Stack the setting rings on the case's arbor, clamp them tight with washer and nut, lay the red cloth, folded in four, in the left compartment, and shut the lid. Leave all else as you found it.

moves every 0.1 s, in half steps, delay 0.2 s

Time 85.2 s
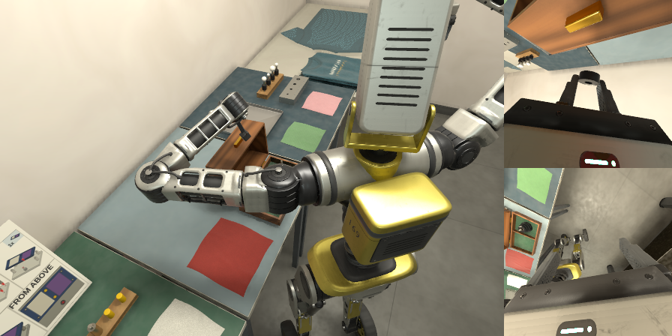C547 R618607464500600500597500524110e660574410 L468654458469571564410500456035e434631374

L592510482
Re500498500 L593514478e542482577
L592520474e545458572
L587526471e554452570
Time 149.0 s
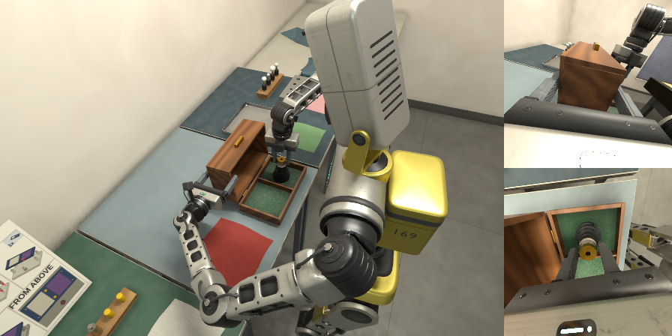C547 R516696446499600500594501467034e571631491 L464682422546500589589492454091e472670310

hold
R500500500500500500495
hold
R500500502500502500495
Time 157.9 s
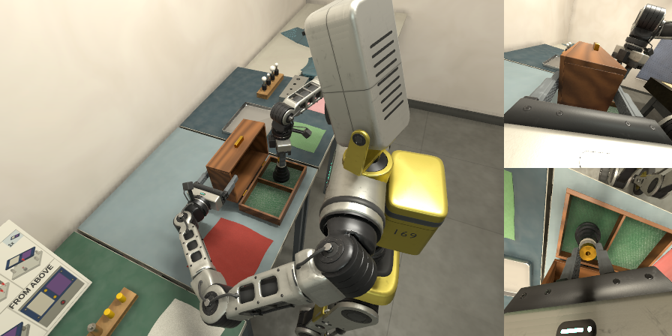C547 R515697446500600500501500400028e572638491 L464682422546500589589492454091e472670310

R500500500500578500500
R500500500500578500500
R502500500500578500500
R502500500500578500500
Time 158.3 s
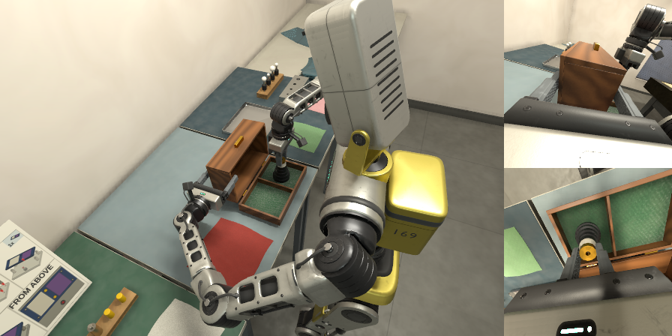C547 R515697446500600500445500417028e572638491 L464682422546500589589492454091e472670310

R502500500500578500500
R500500500500578500500
R500500500500578500500
R500500500500578500500
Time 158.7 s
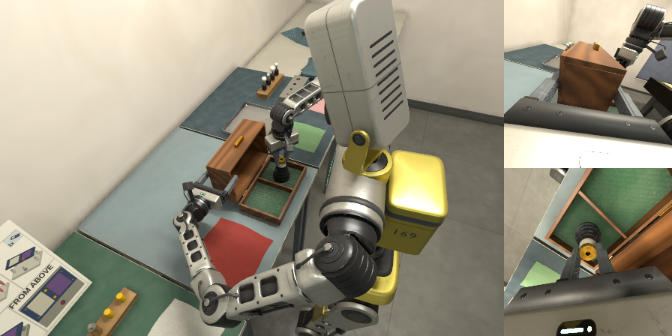C547 R515697446500600500407500463028e572639490 L464682422546500589589492454091e472670310

R500500500500578500500
R500500500500560500500
R500500500498528500500
hold
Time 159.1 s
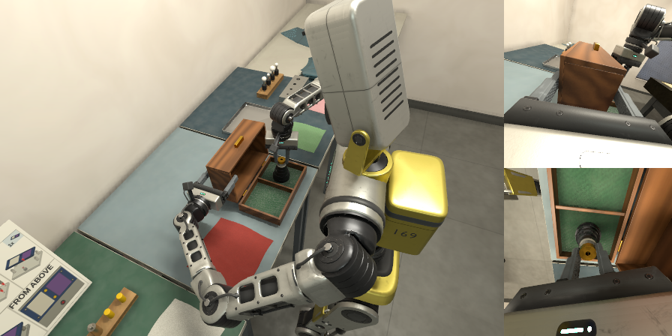C547 R515697446500600500402500521028e572640490 L464682422546500589589492454091e472670310

R500500500500500500500
hold
hold
R500500500500500500516
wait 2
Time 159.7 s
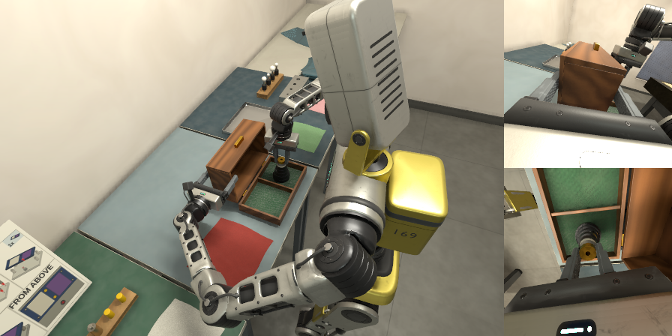C547 R515697446500600500406500534028e572640490 L464682422546500589589492454091e472670310

hold
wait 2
R500500500500474500500
R500500500500426500500
R502500500500394500500
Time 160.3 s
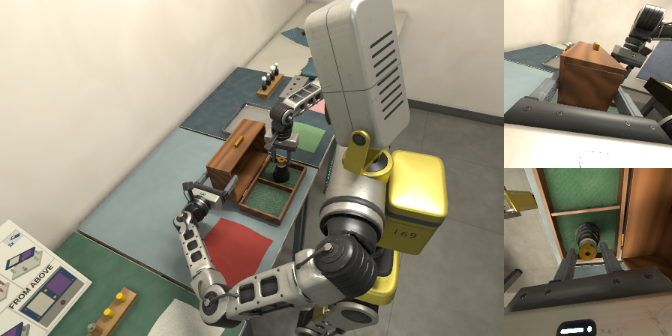C547 R515697446500600500406500534044e572640490 L464682422546500589589492454091e472670310

R502500500500384500500
R500500500500382500500
R500500500500382500500
R500500500500382500500
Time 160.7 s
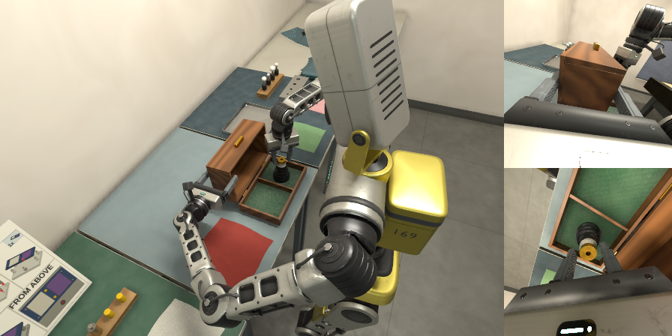C547 R515697446500600500407500464044e572640490 L464682422546500589589492454091e472670310

R500500500500384502500
R500500500500384502500
R500500500500382500500
R500500500500382500500
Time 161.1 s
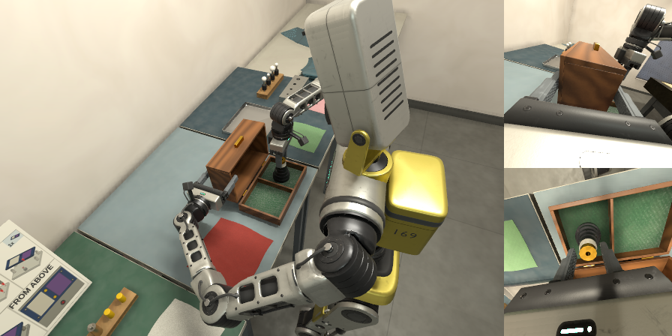C547 R515697446500600500470500405044e572640490 L464682422546500589589492454091e472670310

R500500500500384500500
R500500500500384500500
R500500500500382500500
R500500500500410500500
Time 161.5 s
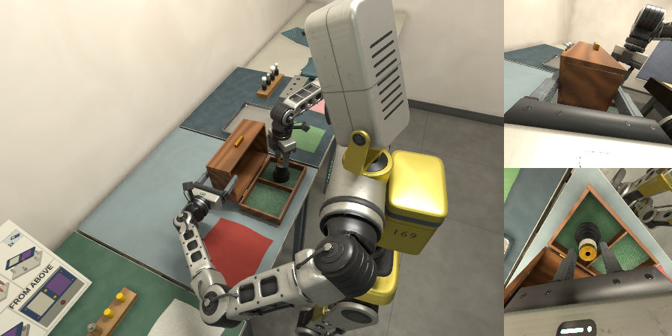C547 R515697446500600500556500417044e572640490 L464682422546500589589492454091e472670310

R500500500500458500500
hold
hold
hold
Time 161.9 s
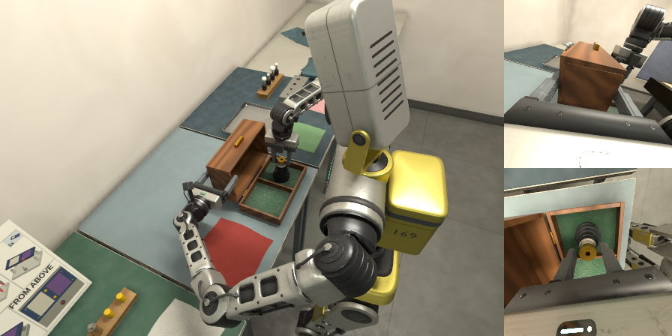C547 R516697446500600500594500466044e572640490 L464682422546500589589492454091e472670310

hold
R500500500500500502495
hold
R500500502500500500495
hold
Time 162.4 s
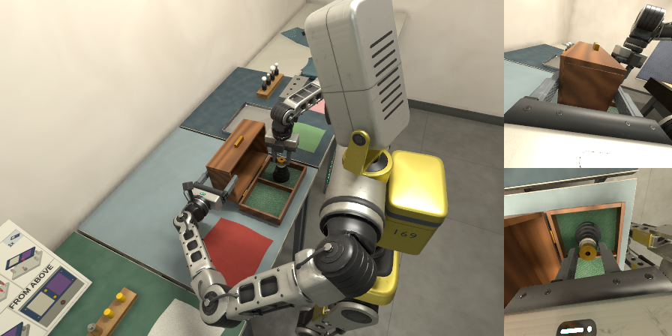C547 R516697446499600500594501466039e573640490 L464682422546500589589492454091e472670310

R500500500500500500495
hold
R500500500500500500495
hold
